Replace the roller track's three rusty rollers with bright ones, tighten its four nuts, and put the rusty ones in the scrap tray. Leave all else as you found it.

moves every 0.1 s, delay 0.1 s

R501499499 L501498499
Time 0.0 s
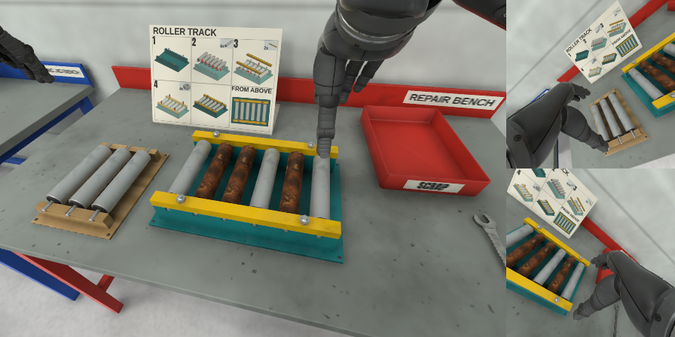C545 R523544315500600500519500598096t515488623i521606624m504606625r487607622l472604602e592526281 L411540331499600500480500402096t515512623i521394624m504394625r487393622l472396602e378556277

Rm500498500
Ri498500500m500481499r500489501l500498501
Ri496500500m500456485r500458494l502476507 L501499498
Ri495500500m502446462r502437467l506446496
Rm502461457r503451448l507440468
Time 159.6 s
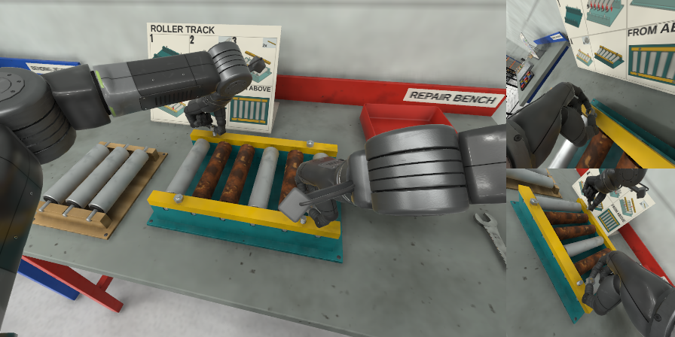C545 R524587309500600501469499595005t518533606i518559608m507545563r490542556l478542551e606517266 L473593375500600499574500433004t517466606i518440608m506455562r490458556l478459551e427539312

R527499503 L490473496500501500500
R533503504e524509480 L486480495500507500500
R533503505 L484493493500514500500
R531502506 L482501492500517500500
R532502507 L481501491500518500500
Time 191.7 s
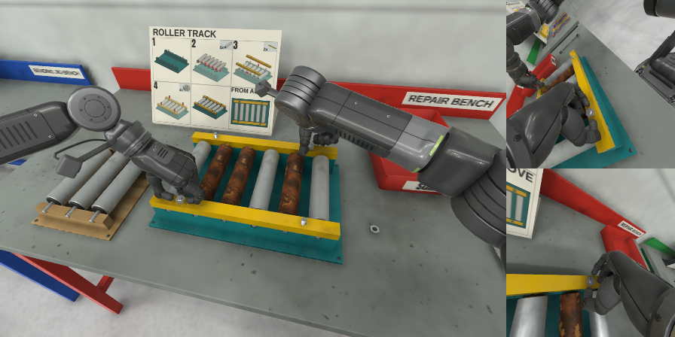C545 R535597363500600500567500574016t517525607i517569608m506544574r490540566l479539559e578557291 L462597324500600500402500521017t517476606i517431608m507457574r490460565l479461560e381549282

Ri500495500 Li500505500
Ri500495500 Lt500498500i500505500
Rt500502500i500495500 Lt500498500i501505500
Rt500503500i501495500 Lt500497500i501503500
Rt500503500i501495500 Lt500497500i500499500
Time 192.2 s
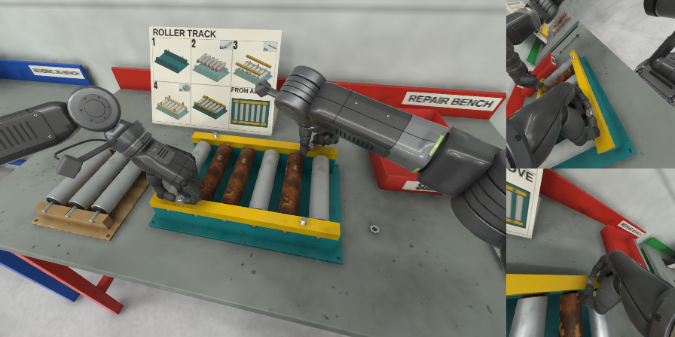C545 R535597363500600500567500574007t518530607i518561608m506543574r490540566l479539559e578557291 L462597324500600500402500521007t518470607i518439608m507457574r490460565l479461560e381549282

Rt500500499i500498499
Rt500503497i500497497m500500498r500500498l500500499 Lt500500499i500504498
Rt501505497i501495496m501500497r500500497l500500497 Lt500498498i501507497m500500498r500500498l500500498
Rm501500497l501500497 Lt500496497i501508496m500500497r500500497l501500497
R501498499500497500500m500500497r500500497 L501499499500497500500i501507497m500500497
R501498500500486500500t500504498m500500497r500500497l501501498 L500499499500486500500t500495498i501507497m500500497r499500497l501499497
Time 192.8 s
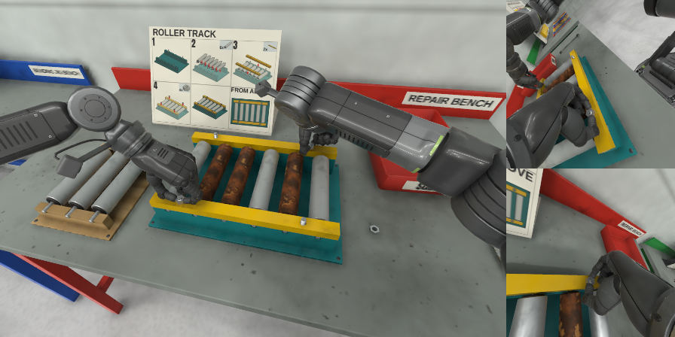C545 R535598363500600500567500574005t518532606i518560607m507544571r490540563l479539557e578557291 L462597324500600500402500521005t518468606i518440608m507457572r491459564l479461558e381549282

R501498500500475500500m500500497l500500498 L500499499500475500500m500500497r499500497
R502498500500469500500m500500497r500500497l500500498e527500491 L499499499501469500500m500500497l500500498
R502498500500468501500 L499499499501468500500m500500497r500499497l500500498
R501498500500468501500m500500497r500501497l500501498 L499499499500468500500e491498484
R501498500500468500500 L499499498500468500500m500500497r500499497l500499498
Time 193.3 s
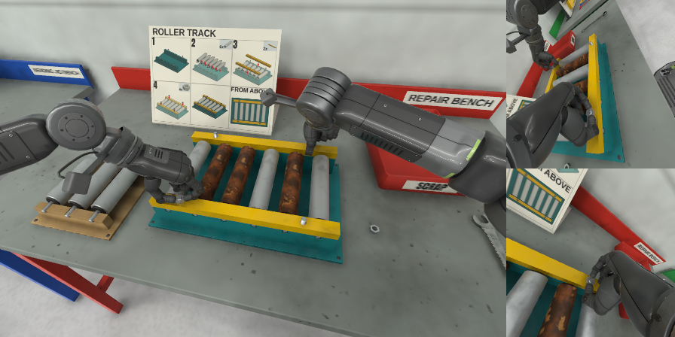C545 R535597363500600500531500595005t518532606i518560608m506544567r490540559l479540554e588557288 L461597324500600501402500479005t517467606i518439608m507457567r490459559l479460554e376549275

R501499500501468500500m500500497l500501498 L499500498500468500500
R501499500501468501500m500501498r499501499 L499500498500468500500
R500499500500468501500 L499500498500468500500m500499498r500499499l500499499
R500499500500468501500 L499500497500467501500
R501499500500468500500r500502499l500501499 L499500497500467501500
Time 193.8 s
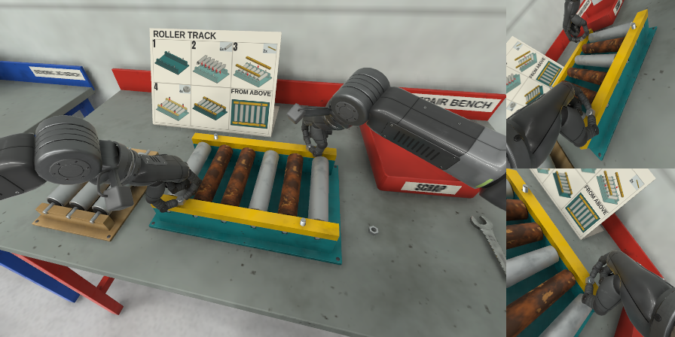C545 R535598364500600500473500596005t518532606i518560607m506544563r490542557l479541551e596560284 L461598324500600500429500429005t517467606i518439608m507456564r490458557l478459552e374550271

R501499499500468500500 L500500498500468500500e509493516
R501499499500468500500e495503504 L500500497500468500500
R501499499500468500500 L500500497499468501500
R500498499500468500500 L500500497499468501500
R500499498500468501500 L500500497500468501500
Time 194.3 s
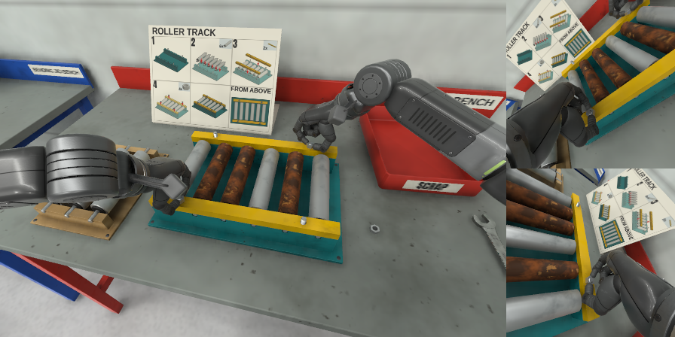C545 R535597363500600500429500570005t518533606i518561607m506545563r490543556l478542550e594561284 L461597322500600500475500403005t518467606i518439608m507456562r490458556l478458552e379545278

R500499498500468500500 L500500497500468501500
R500499499501471500500 L500500497500471501500
R500498498501481500500 L500500497499482501500
R501498498
L500500498500499500500
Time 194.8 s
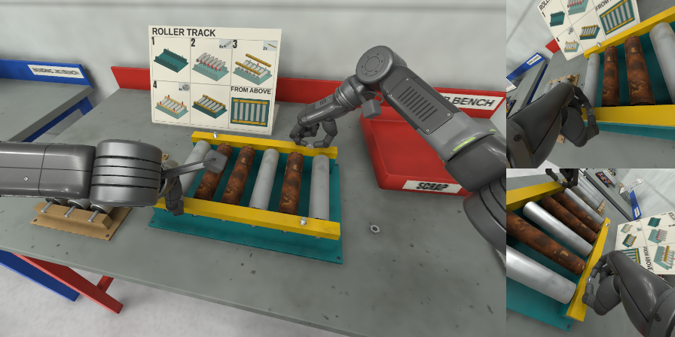C545 R535597363499600500402499522005t518533606i518561608m506545563r490543556l478542550e583561289 L461597322500600500529500404005t518467606i518439608m507456562r490458556l478458552e390543291

L500500498500500500500
hold
hold
L501499499500500500500
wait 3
Rt500502500 Lt500497499i501507497r500499499
Rt500501499i500498499 Lt500499500i501503499r500499500
Rt500499500i500501500 Lt500501500i500499500r500501500
Lt500501500r500501500
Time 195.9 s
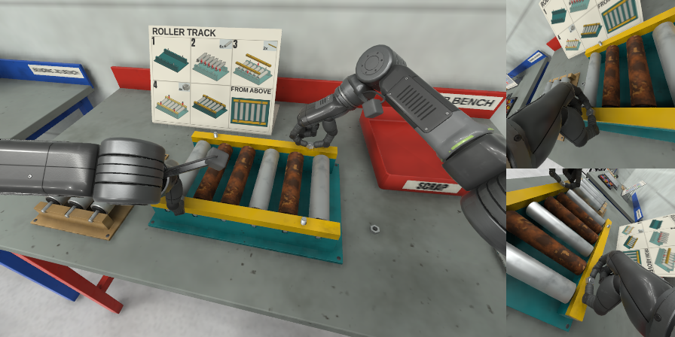C545 R535597363500600500402500521006t518532606i518562608m506545563r490543556l478542550e582561289 L461597322500600500531500405006t518468606i518439608m507456562r490457556l478458551e390543292

Rt500498500i500502500 Lt500502500i500498500
R501499499t500497500i500502500 Lt500503501i500497500
Rt500494501i500505499m500500501r500499501l500500501 Lt500505500i499494500m500500501r500500501l500500501
Rt499494501i499506500m500499505r500498504l500498504 Lt499506501i499493500m500501506r500502503l501502503
Rt499496500m500500506r500499503l501497504 Lt499504500m500501508r500501506l500501502
Rm500500506r500498506l500499503 Lm500501507r500501504l501501505
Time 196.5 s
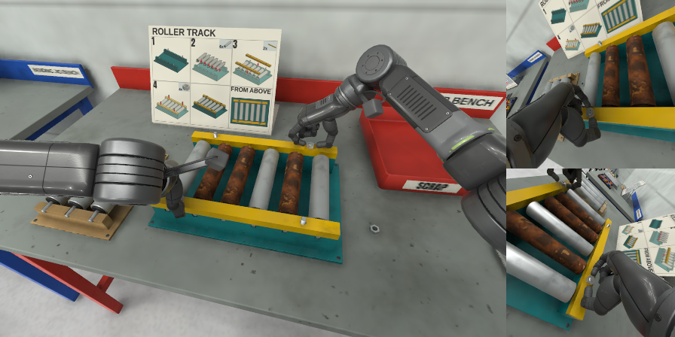C545 R535597363500600500402500521013t518527606i518566607m506544564r490543556l478542551e582560289 L461597322500600500531500405013t518473606i517433608m507456563r490458557l478458552e390543292

R500499499500502500500m500500506r500500504l500500502 L500498499500502500500i500500499m499500505l500500503
R501499499500518500500r500500504l500500502 L500499499500518500500m499500504r500500502l500500503
R503499499500536500500m500500503r500500502 L500500499500536500500r500500502l500500502
R503499497500545500500r500500502l500500502 L500499498500545500500r500500502
R501498496500546501500r500500502 L501498499501547500500r500500502
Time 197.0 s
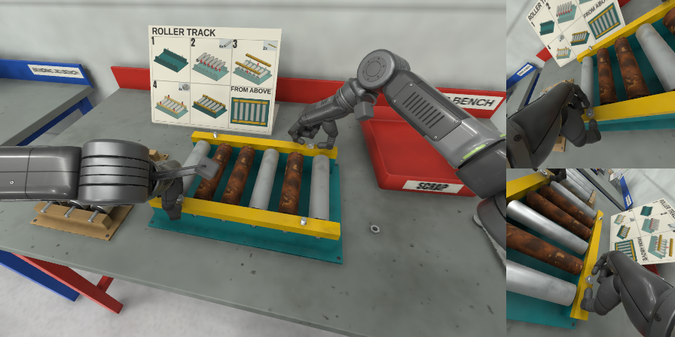C545 R535597363501600500411501545017t517525606i517570608m506544573r490541564l478540556e589562286 L461597322500600499506499400017t517476607i517431607m506457574r490460563l478460558e384545285

R500499497500545501500l501500502e514500492 L501499500501546500500r500500502l500501501
R501500499500545501500r500499501 L501500501500545500500r500500502
R501500499500544500500 L501499501500544499500
R501499499500543500500l500499501 L501499501500544499500
R500498499500543500500 L501498501500543499500l501500500
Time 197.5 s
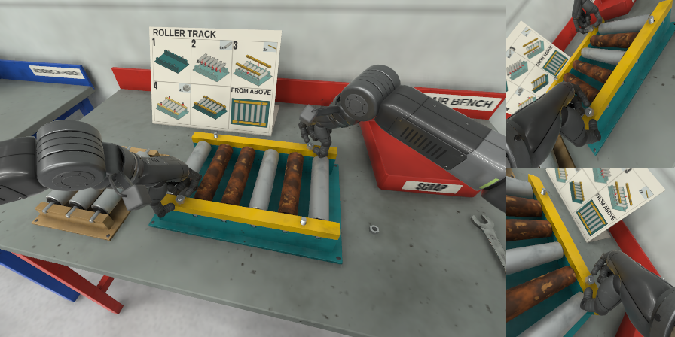C545 R536598363500600500464500593017t517525606i517570608m506544574r490540566l479540559e596562284 L461598323498600499438498422017t517476607i517431607m506457574r490460566l478461559e375549272

R500498498500543500500l500500501 L502498500500543499500e506497511
R500498498500544500500 L502499499500544499500
R500498498500546500500e464491515 L502499498500547499500t493496498
R500499497500544499500 L503499496500545499500t490492497i502510496m500500498r500500498l500500498
R500498497500528499500 L503499493500532500500t485491497i503513495m501500497r500500497
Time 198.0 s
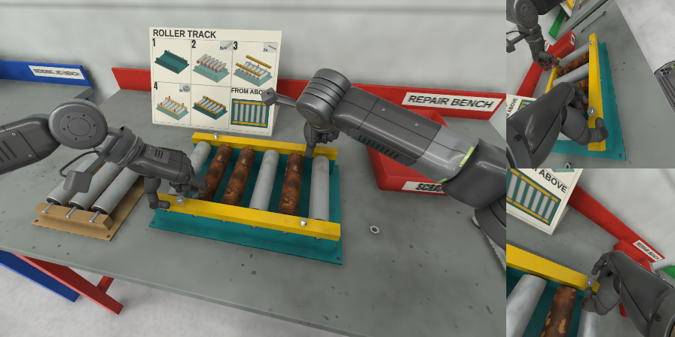C545 R535598364499600500539500592017t517525606i517570608m506544574r490540566l479539560e584560289 L461598325499600500401500486024t530479608i515422610m506457574r490460566l479461559e378549277

Lm501500497l501500497
Lm500500497r500500497
Lm500500497r500500497l501500498
Ri500499500 Lm500500497r500500497l500500498
Rt501505500i501495500
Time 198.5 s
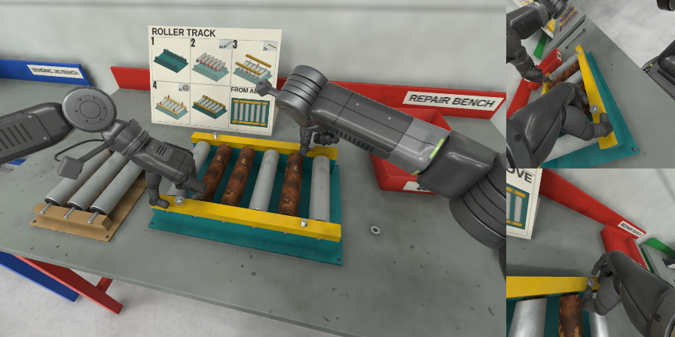C545 R535597362500600501567500574017t517525606i517570608m506544574r490540566l479539560e578558290 L462597326501600501401500513020t542475607i515423611m506457569r490460562l480461556e380549279

Lt477493497m500500497r500500497l500500498
Ri500495500
Ri500495500 Lm500500497l500499498
Rt499496500i500495500 Lr499499498
Ri501495500
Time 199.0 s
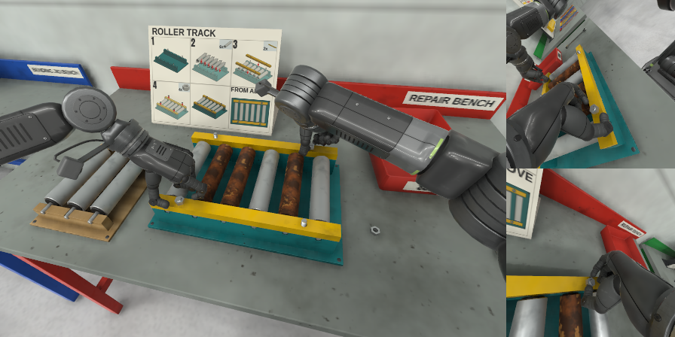C545 R535597362500600500567500574010t518529606i518563608m507544574r490540566l479539560e578558290 L462597326501600501401501513020t541475607i515423611m507457565r491460558l479460553e380549279

Ri501495500 Lm500499499r500499499l500499499
Rt500499500i501495500
Rt500501500i500499499 Lm500499499r500498499l500499499
Rt500504499i500498498m500500499r500500499l500500498
Rt501506498i501496496m500500497r500500497
Rt501505498i501495497l501500497
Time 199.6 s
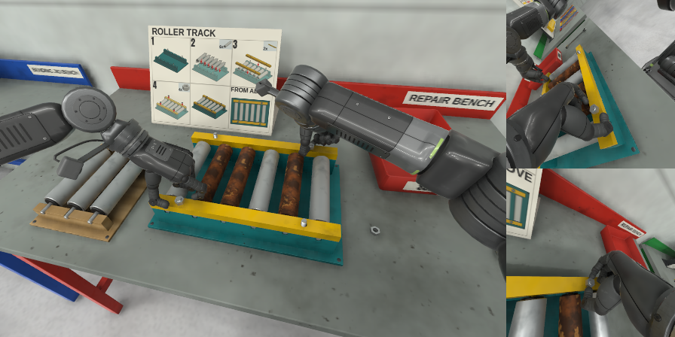C545 R535597362500600500567500574010t517527606i518558608m507544574r490540566l479539559e578558290 L461597326501600501401501513021t541475607i515423611m507455563r490458556l478459551e380549279

Rt501505499i501493498m500500497r500500497
Rm500500497r500500497l501501497
R501498498500492500500i501492496m500500497r500500497 L501500488499501501500
R501499499500480500500m500500497r500500497l500500498 L501500488499489501500
R502500499500471500500t500503497m500500497r500500497l500500498e524501493 L501500488499480501500
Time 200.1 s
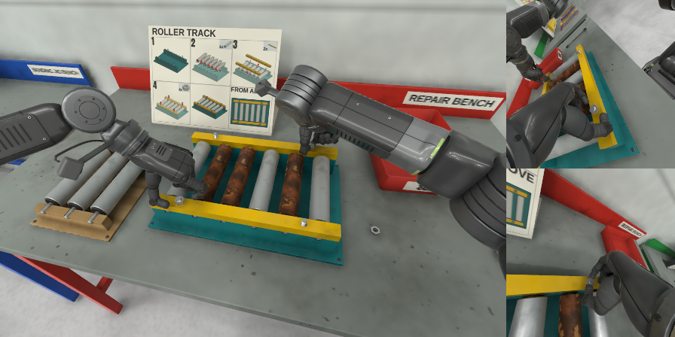C545 R535597362500600500564500577006t518531607i518558609m507544569r490540561l479540555e579558290 L462597326501600501400501510022t540476608i515423611m507455563r490458556l478458551e380549279

R502500499500468500500 L501500490499475501500e491498486
R502500500500468500500m500500497r500501498l500501498 L501500493499474501500
R502500500500468501500 L501500495500472500500i502513495
R501499499500468501500 L500499497500471500500t493491497
R501499499500468500500m500501498r499501499l500501499e515502491 L500499499500470500500
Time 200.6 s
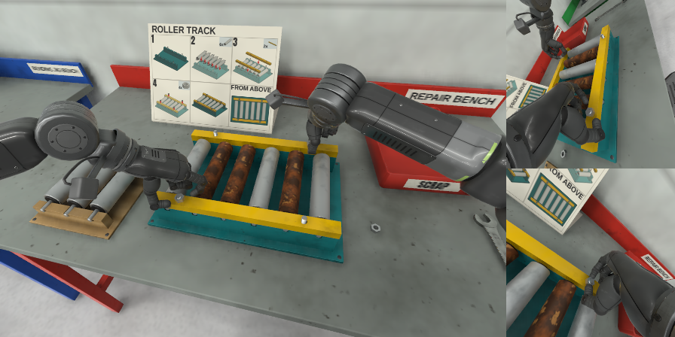C545 R535596363500600500514500599006t518531606i518559608m507544564r490541558l479541552e591559286 L461597323500600500408500461022t523476607i516424609m507455563r490458556l478458551e375548271

R501500499500468500500 L501499499500469500500
R502500499500468500500 L501498498501469500500
R502500499500468501500t499502498r500502499 L501498498501469501500t500494498i500504499
R502500499500467501500 L501498498500468501500t499497499i500503500
R502500499500468500500 L501499498500468500500t499498500i500502500
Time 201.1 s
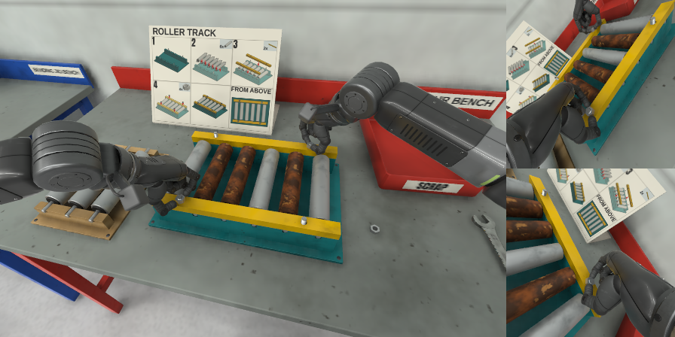C545 R535597363500600500457500590006t518531606i518559608m507545562r490542556l478542551e597561283 L461597323499600500443499418010t518469605i518434606m507455563r490458556l478458551e375548272

R501499499500503500500 L501499499500503500500t499504502i500501502m500501511r500502510l501502509
Li500503502
Lt500504501i500503501
Li501505500
Lt500498499i500501499
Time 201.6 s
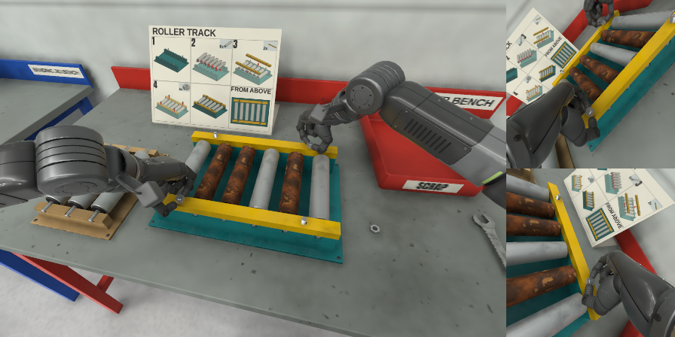C545 R535597364500600500449500586006t518531606i518559608m507545562r490543556l478542551e597562283 L461597323499600499451499413010t517472607i518436608m507457573r490460565l479461559e376548273

Lt500495498i500503498m500500498r500500498l500500498
Lt501493498i501504498m500500497r500500497
Lm500500497r500500497l500500497
Rt499502499i502493496 Lt501496499i501505498m500500498r500500498
Rt500501500i501497499 Lt500499500i500503499
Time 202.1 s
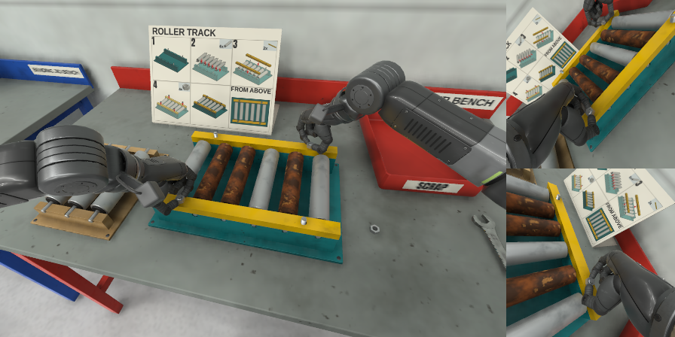C545 R535597363500600500449500586006t518531606i518559608m507545562r490543556l478542551e596562283 L461597323499600499451499413005t518467605i518438607m507456571r490460563l479460557e376548273

Rt500499500i500501500 Lt499504502i499498500m500500502r500500502l500500501
Lt499508501i499494500m500500504l500500502
Rt500498500i499502500 Lt499508502i499493501
Rt500497501i500502500 Lt500505501i499494501r500500502l500500502
Rt499495500i499505499m500500501 Lt500502500i499495501
Rt499494499i499509499m500499505r500500503l500500503 Li500499500
